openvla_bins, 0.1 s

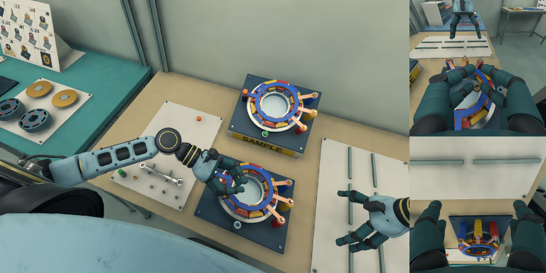R 381 220 508, -23 45 86, -38 77 -51, 112, tips 19 -66 132, 19 66 131, -19 66 131, -19 -66 131. L 90 132 516, 84 53 6, -44 75 -50, 8, tips 19 13 130, 19 -11 129, -19 -14 130, -19 12 130. Base. Camera 1532, 0 -55 -83

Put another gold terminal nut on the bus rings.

128 128 128 128 128 128 255 128 128 128 128 128 128 128 128 128 128 128 128 141 131 128 128 129 129 17 128 128 128 128 128 128 128 128 128 128 128 128 128 128 128
